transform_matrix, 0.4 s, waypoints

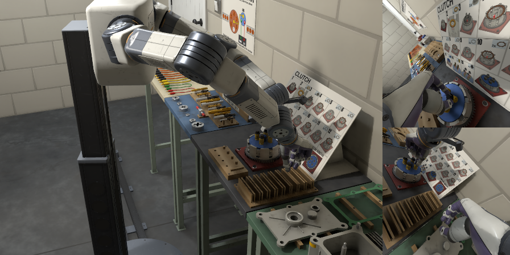R 566 -296 1022, 0 0 -100, 71 70 0, 10, tips 15 34 124, 23 59 125, 6 59 126, -10 40 66, -21 39 59. L 552 6 980, 1 1 -100, 2 -100 -1, 2, tips 15 -34 124, 16 -59 125, 6 -44 74, -10 -40 66, -21 -39 59. Base. Camera 290 -1412 1746, -2 89 -46, 100 1 -2
right matrix: -0.699 0.715 -0.001 0.566 0.715 0.699 -0.001 -0.296 0.000 -0.001 -1.000 1.022; gripper: 0.010; thumb: 0.015 0.034 0.124; index: 0.023 0.059 0.125; middle: 0.006 0.059 0.126; ring: -0.010 0.040 0.066; little: -0.021 0.039 0.059
left matrix: 1.000 0.022 0.006 0.552 0.022 -1.000 0.014 0.006 0.006 -0.013 -1.000 0.980; gripper: 0.002; thumb: 0.015 -0.034 0.124; index: 0.016 -0.059 0.125; middle: 0.006 -0.044 0.074; ring: -0.010 -0.040 0.066; little: -0.021 -0.039 0.059
base: 0.000 0.000 0.000

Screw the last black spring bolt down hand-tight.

right matrix: -0.699 0.715 -0.001 0.566 0.715 0.699 0.000 -0.297 0.000 -0.001 -1.000 1.022; thumb: 0.016 0.035 0.124
left matrix: 0.701 -0.714 0.004 0.553 -0.714 -0.701 0.012 0.006 -0.005 -0.011 -1.000 0.980; gripper: 0.000; thumb: 0.017 -0.053 0.118; index: 0.019 -0.040 0.118; middle: 0.006 -0.044 0.069; ring: -0.010 -0.040 0.061; little: -0.020 -0.040 0.055
